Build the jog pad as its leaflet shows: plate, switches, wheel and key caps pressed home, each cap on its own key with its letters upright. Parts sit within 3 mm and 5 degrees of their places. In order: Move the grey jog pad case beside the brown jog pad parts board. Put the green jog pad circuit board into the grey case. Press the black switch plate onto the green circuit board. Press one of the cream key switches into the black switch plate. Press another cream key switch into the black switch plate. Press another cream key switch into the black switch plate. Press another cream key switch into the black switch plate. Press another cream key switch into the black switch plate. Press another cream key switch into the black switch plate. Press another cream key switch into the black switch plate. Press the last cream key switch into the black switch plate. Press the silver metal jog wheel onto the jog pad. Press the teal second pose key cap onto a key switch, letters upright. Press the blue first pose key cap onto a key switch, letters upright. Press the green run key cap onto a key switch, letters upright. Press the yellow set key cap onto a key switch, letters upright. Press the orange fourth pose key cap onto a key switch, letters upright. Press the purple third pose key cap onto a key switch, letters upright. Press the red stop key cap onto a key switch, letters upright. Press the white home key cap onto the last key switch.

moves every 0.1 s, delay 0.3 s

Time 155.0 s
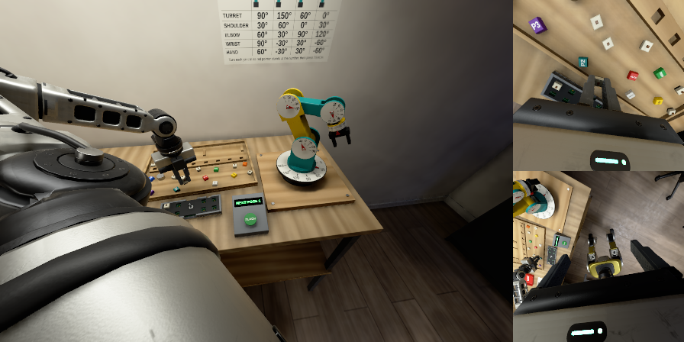C543 R573490288500600500571500430110e560466223 L440607353500600501582500557015e401516306 E545543

L497511473500518500500
L499517485500510500500
L500517494
L500512499
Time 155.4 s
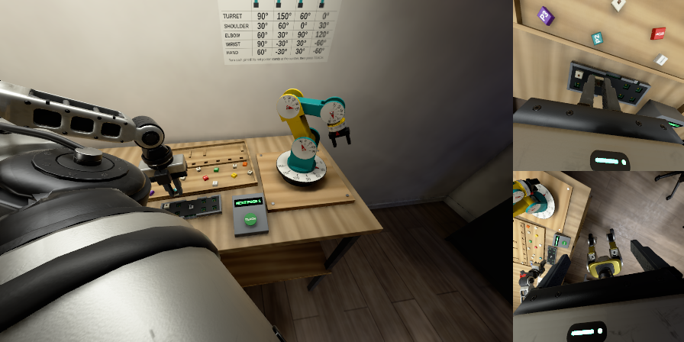C543 R573490288500600500571500430110e560466224 L439607337500600500597500524015e398511296 E545543

L500506500
L500502500
hold
hold
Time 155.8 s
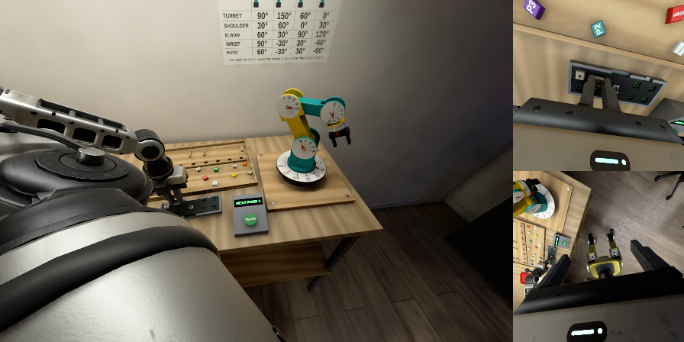C543 R573490288500600500571500430110e560466223 L439613334500600500598500519014e398511297 E545543

L500502500
L500503501
L500504501
L499504500
L499504499
